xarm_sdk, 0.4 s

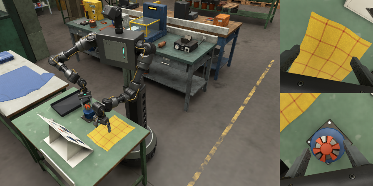R 370 -208 141, 23 24 -94, 73 -69 0, 72. L 552 96 152, 0 0 -100, 0 -100 0, 110. Base. Camera 1362 889 1289, -70 -39 -60, -46 89 -4
right.set_servo_cartesian([370.0, -208.4, 140.7, -180.0, -19.5, 46.5])
right.set_gripper_position(555)
left.set_servo_cartesian([551.9, 95.7, 152.2, -180.0, 0.0, 0.0])
left.set_gripper_position(850)
base.move(0.0, 0.0, 0.0)

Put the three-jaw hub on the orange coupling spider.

right.set_servo_cartesian([382.8, -228.4, 172.5, -179.9, -18.8, 42.7])
left.set_servo_cartesian([552.0, 95.6, 152.1, -180.0, 0.0, 0.0])
